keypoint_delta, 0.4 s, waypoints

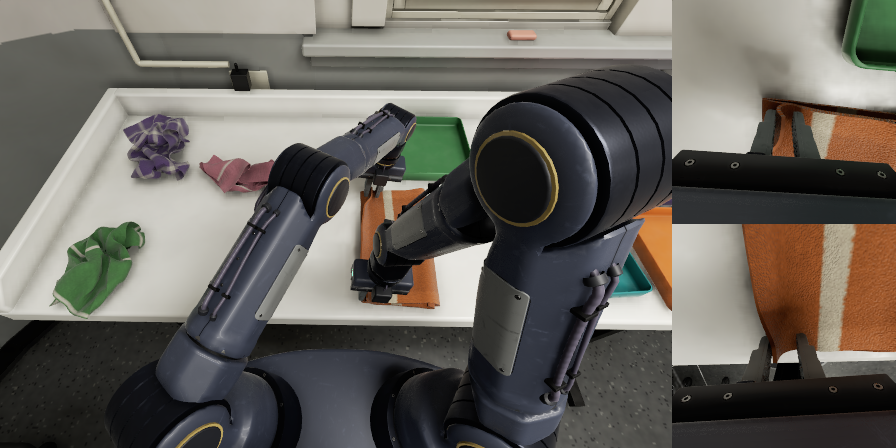R 74 654 252, -12 99 1, 99 12 -4, 27. L 96 654 541, -12 99 1, 99 12 -5, 18. Base. Head 0 56. Camera 680, 0 83 56, 100 0 0

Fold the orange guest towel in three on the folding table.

R504498500517503499489498500 L505499499494499501515502500 E496498
